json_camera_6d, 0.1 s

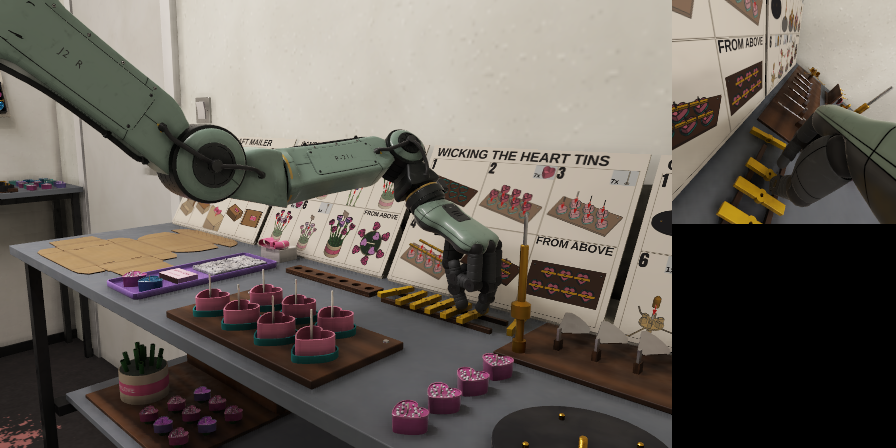R 214 121 916, 5 99 14, 70 7 -71, 4, tips 19 39 149, 21 73 151, 8 53 89, -13 49 80. Base. Camera 329, 0 -98 -19
{"arm": {"position": [0.214, 0.121, 0.916], "rotation": [0.716, -0.130, 0.686, 0.697, 0.070, -0.714], "gripper": 0.004, "thumb": [0.019, 0.039, 0.149], "index": [0.021, 0.073, 0.151], "middle": [0.008, 0.053, 0.089], "ring": [-0.013, 0.049, 0.080]}, "base": [0.000, 0.000, 0.000]}

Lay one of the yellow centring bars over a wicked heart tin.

{"arm": {"position": [0.213, 0.126, 0.916], "rotation": [0.716, -0.131, 0.686, 0.696, 0.070, -0.714], "gripper": 0.005, "thumb": [0.020, 0.039, 0.149], "index": [0.021, 0.073, 0.151], "middle": [0.008, 0.053, 0.089], "ring": [-0.013, 0.049, 0.080]}, "base": [0.000, 0.000, 0.000]}
